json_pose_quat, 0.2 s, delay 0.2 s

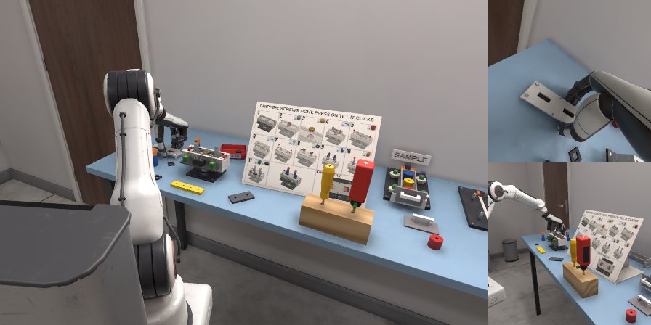R 793 172 842, 2 0 -100, 94 -34 2, 55, tips 21 27 176, 33 104 178, 9 104 177, -14 58 85, -30 58 77. Base. Camera -353 -218 1391, 89 6 -46, 8 -100 2
{"arm": {"position": [0.793, 0.172, 0.842], "rotation": [0.005, 0.820, 0.573, 0.008], "gripper": 0.055, "thumb": [0.021, 0.027, 0.176], "index": [0.033, 0.104, 0.178], "middle": [0.009, 0.104, 0.177], "ring": [-0.014, 0.058, 0.085], "little": [-0.030, 0.058, 0.077]}, "base": [0.000, 0.000, 0.000]}

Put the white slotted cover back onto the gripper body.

{"arm": {"position": [0.791, 0.170, 0.863], "gripper": 0.040, "thumb": [0.022, 0.042, 0.174], "index": [0.033, 0.096, 0.177], "middle": [0.009, 0.097, 0.176], "ring": [-0.014, 0.058, 0.081], "little": [-0.030, 0.059, 0.073]}}
